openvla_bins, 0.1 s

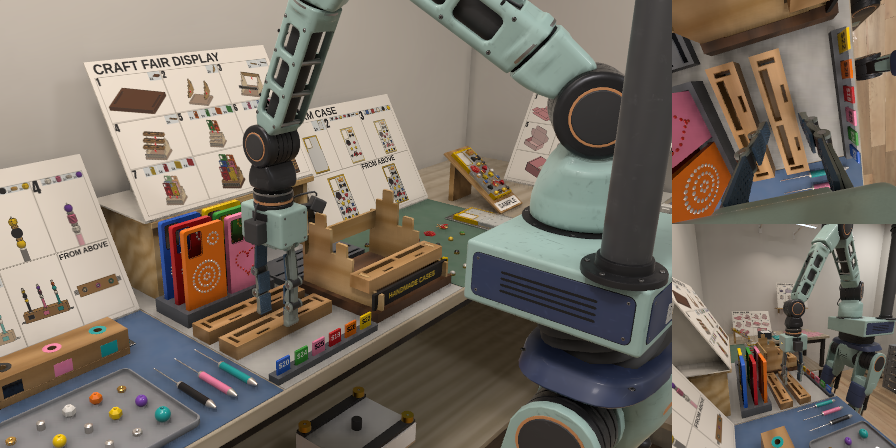R -99 139 1165, 0 94 35, 74 23 -63, 53. Base. Camera 575, 0 -94 -34

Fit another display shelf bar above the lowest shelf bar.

128 131 129 128 128 128 97 128 128 128
